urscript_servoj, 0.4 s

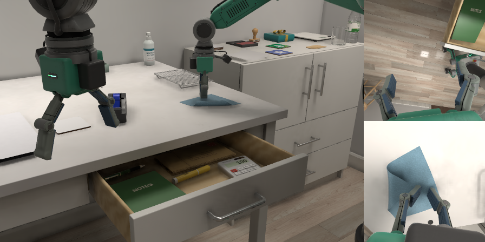R joints 112 13 32 68 -41 -57 -7, 634 -229 137, -1 1 -100, 57 -82 -2, 16. L joints 155 15 -22 105 -5 -47 -22, 443 497 288, 0 0 -100, 0 -100 0, 116. Torso joints 241. Base. Camera 37 858 524, 50 -79 -37, -85 -53 0
servoj([1.9550, 0.2270, 0.5662, 1.1791, -0.7213, -0.9986, -0.1286]) # right
rq_move(219) # right
servoj([2.7093, 0.2565, -0.3754, 1.8303, -0.0807, -0.8155, -0.3920]) # left
rq_move(0) # left
set_torso([0.241])
set_base([0.000, 0.000, 0.0000])

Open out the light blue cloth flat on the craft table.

servoj([1.9369, 0.2227, 0.5624, 1.1675, -0.7216, -0.9890, -0.1322]) # right
rq_move(208) # right
servoj([2.7081, 0.2563, -0.3746, 1.8289, -0.0804, -0.8166, -0.3915]) # left
set_base([0.000, 0.000, 0.0003])
